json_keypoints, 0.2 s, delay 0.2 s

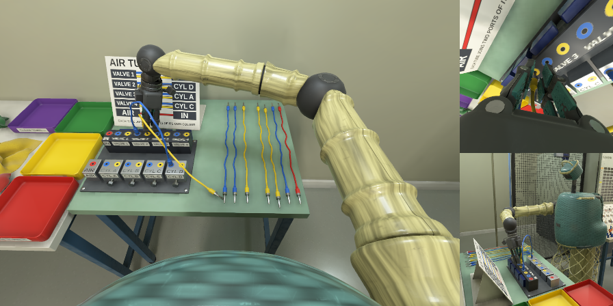R 706 301 939, -12 27 -96, -91 -42 0, 18. Camera 128 1 1452, 65 1 -76, 2 -100 0
{"arm": {"points": [720.8, 268.9, 1054.0, 723.1, 309.1, 939.4, 689.1, 293.2, 939.2]}}

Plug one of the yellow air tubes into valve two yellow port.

{"arm": {"points": [714.9, 282.9, 1060.4, 723.3, 310.1, 942.4, 689.3, 294.2, 942.3]}}
